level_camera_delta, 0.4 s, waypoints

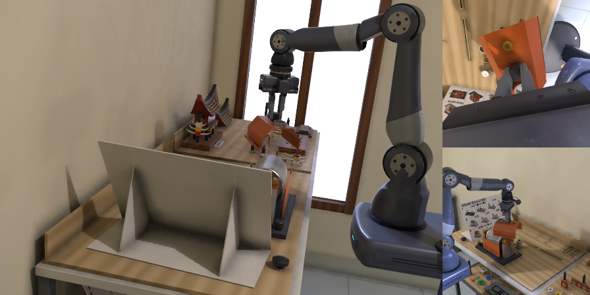R 197 340 1545, 0 100 0, 97 0 23, 18. Base. Camera 634, 3 28 96, 100 -9 0

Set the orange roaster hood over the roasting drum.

R493510430499536500491 B500500500
